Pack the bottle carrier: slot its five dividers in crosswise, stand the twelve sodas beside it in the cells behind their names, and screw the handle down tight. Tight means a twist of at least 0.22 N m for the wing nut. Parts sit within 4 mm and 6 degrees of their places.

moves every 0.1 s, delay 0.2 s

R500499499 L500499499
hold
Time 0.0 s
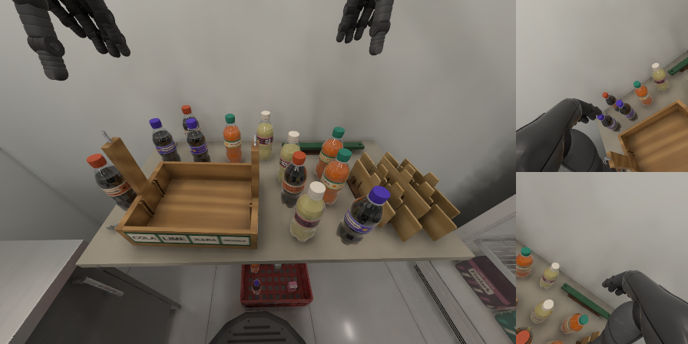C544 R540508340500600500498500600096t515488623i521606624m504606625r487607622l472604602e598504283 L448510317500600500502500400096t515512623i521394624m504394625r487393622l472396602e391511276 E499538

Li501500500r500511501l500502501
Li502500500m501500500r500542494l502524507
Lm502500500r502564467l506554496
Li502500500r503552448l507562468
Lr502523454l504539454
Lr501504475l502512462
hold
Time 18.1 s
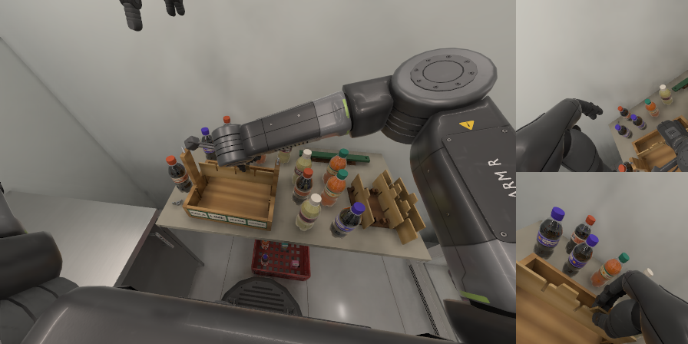C549 R489602345500600505519495598000t515540624i524553626m507554625r490543556l478542551e559528310 L463509338500600500488500401096t515512623i524395624m506394625r490460566l478461560e402512303 E507550

R501505499
R502504499
R502502498501500501500
hold
hold
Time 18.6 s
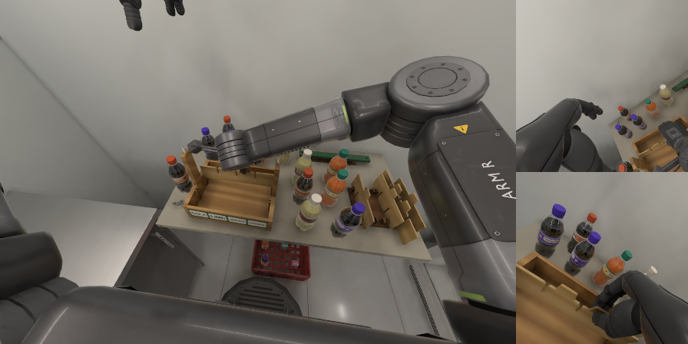C549 R489605345498600506519495598000t516540624i524553626m507554625r490543556l478542551e560531310 L463509338500600500488500401096t515512623i524395624m506394625r490460566l478461560e402512303 E507550

hold
R501506498
R501514497e500515503
R502519497e503526505
R503520499
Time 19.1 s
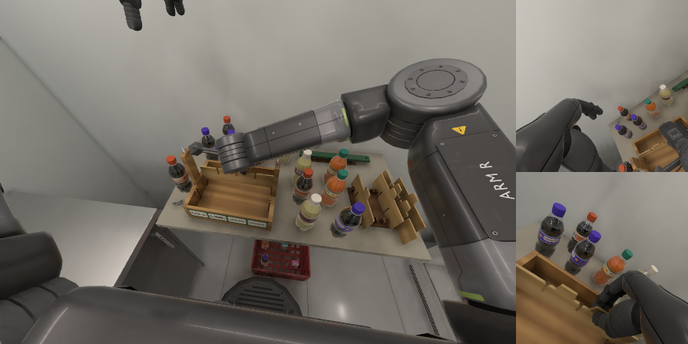C549 R489607345498600506519494598000t516540624i524553626m507554625r490543556l478542551e560531311 L463509338500600500488500401096t515512623i524395624m506394625r490460566l478461560e402512303 E507550

R503518500t503515494i498492497
R501516499500501500500t502512496i499494498m499495498
R500508499t501504499i500498499m500498499
R501503499t500499500i500501500m500501500
Rt500499500m500501500
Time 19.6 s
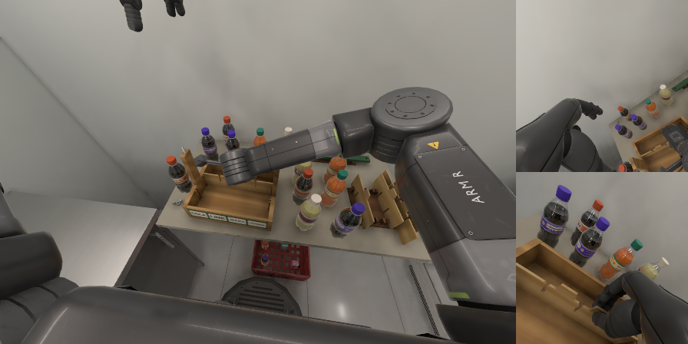C549 R489616344498600506520494598000t516540624i524554626m506554625r490543556l478542551e560541312 L463509338500600499488499401096t515512623i524395624m506394625r490460566l478461560e402512303 E507550

Rt500498500i499502500m500502500
Rt500498500i500502500m500502500
Rt500495500i500506500m500505500r500499501l500499501
Rt500494500i500507500m500506500r500497503l501498505
Rr500498506l500499503
Rl501498505
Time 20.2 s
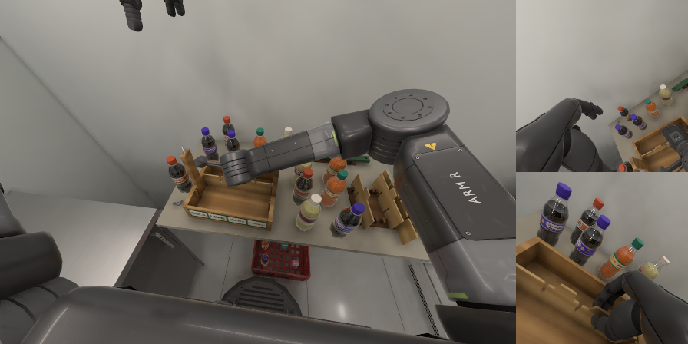C549 R489617345498600506520494598009t516535625i524559626m507559625r490542557l478542551e560542312 L463509338500600500488500401096t515512623i524395624m506394625r490460566l478461560e402512303 E507550

R501497499r500500503l500500503
R501486499500499500500r500500502l500500502
R503474500500497500500r500500502l500500502
R511468504500493500500e521477495
R521467508500488500500r500500502
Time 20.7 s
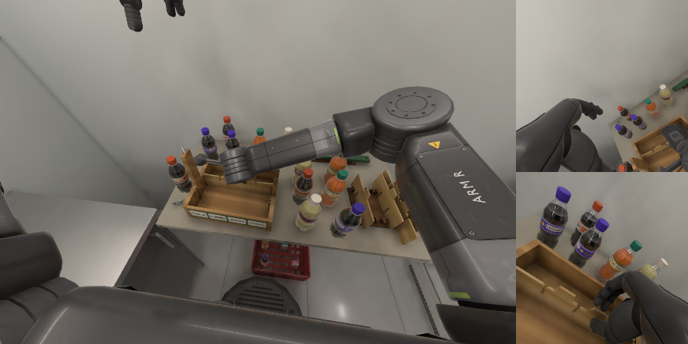C549 R489613345498600506519494598016t516531625i523563626m507562625r490540563l478540557e560541312 L463509338500600499488500401096t515512623i524395624m506394625r490460566l478461560e402512303 E507550

R533470511499485500500t499500500r500500502l501500501
R543472514499482500500
R550474514499481500500e560488478
R552476513500481500500r500500501l500499501e559489473
R553480511500481500500e556494470
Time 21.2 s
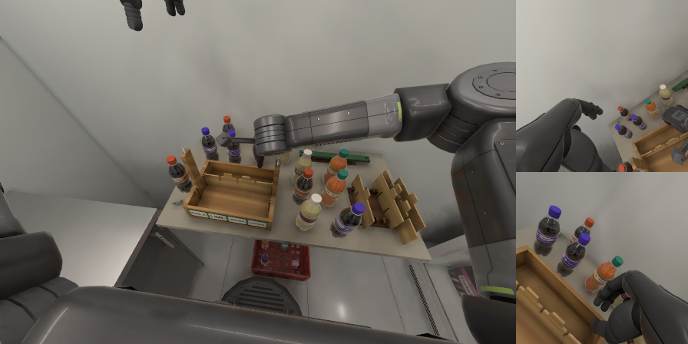C549 R504598350497600505495495600016t515531625i523563626m507562625r490540565l479540559e579531307 L463509338500600500488500401096t515512623i524395624m506394625r490460566l478461560e403512303 E507550

R554485508499481500500e552499468
R556488505499481499500e550503465
R558490501500481499500e546506463
R559495495500481499500e543509461
R559499490500481499500
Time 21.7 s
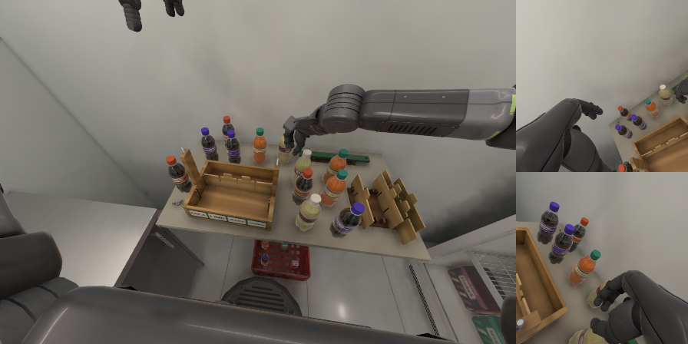C549 R530591355496600502463496593016t515531625i523563626m507562625r490540566l478539560e606529292 L463509338500600500488500401096t515512623i524395624m506394625r490460566l478461560e402512303 E507550

R559504485500480499500
R556507483500480499500
R555511482499480499500
R552513482499480499500
R550515483500480499500e514517475
